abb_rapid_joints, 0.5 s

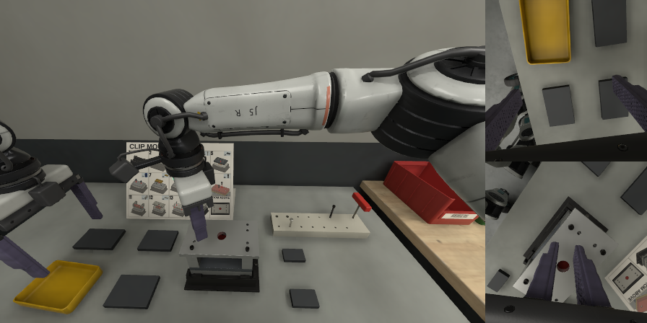R joints 116 -5 -100 79 -62 84 142, 397 95 207, 0 0 -100, 88 47 0, 22. L joints 133 75 -124 110 -78 93 -60, 393 394 179, 0 0 -100, 100 -4 0, 128. Torso joints 394. Base. Camera 160 -1 526, 86 -1 -51, -1 -100 0
T_ROB_R: MoveAbsJ [116.1,-4.8,-100.5,79.1,-61.8,83.7,141.8], vmax, fine, tool0;
T_ROB_R: g_MoveTo 21.8;
T_ROB_L: MoveAbsJ [132.6,75.0,-124.2,109.8,-78.0,93.3,-60.1], vmax, fine, tool0;
T_ROB_L: g_MoveTo 128.0;
Set_torso [393.9];
Set_base [0.0,0.0,0.0];

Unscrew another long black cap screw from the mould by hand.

T_ROB_R: MoveAbsJ [113.6,-9.1,-103.5,78.2,-63.1,78.9,151.0], vmax, fine, tool0;
T_ROB_L: MoveAbsJ [132.6,75.1,-124.2,109.8,-78.0,93.2,-60.1], vmax, fine, tool0;
Set_base [0.1,0.0,0.0];
